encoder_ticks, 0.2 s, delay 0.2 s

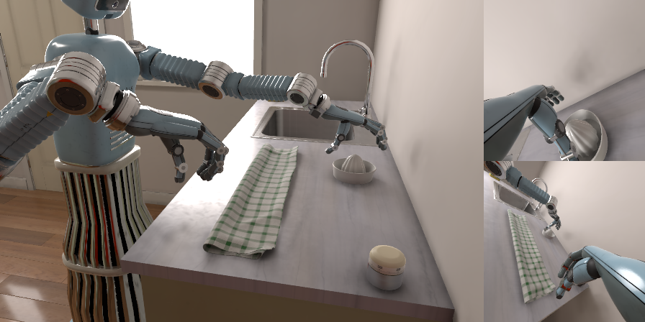R joints 16 71 23 88 101 -84 -37, 479 -420 194, 3 3 -100, 77 64 4, 26, tips 16 68 126, 25 110 128, 7 111 128, -11 111 122, -27 113 106. L joints 82 8 -28 25 6 -58 51, 803 74 89, 4 2 -100, -95 -31 -4, 108, tips 16 -9 119, 25 -170 118, 7 -170 118, -12 -171 113, -28 -167 90. Torso joints 415. Camera 709 -1012 466, -21 91 -37, 98 22 0
2232,2860,2313,3053,3192,1096,1629,26,16,68,126,25,110,128,7,111,128,-11,111,122,-27,113,106,2984,2144,1724,2333,2113,1384,2627,108,16,-9,119,25,-170,118,7,-170,118,-12,-171,113,-28,-167,90,415

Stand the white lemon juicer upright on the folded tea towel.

2257,2894,2330,3050,3215,1073,1653,26,16,69,126,26,110,127,6,111,127,-11,111,122,-28,113,106,2987,2180,1718,2432,2135,1306,2616,108,17,-9,119,25,-170,118,7,-171,117,-12,-171,113,-29,-167,91,387
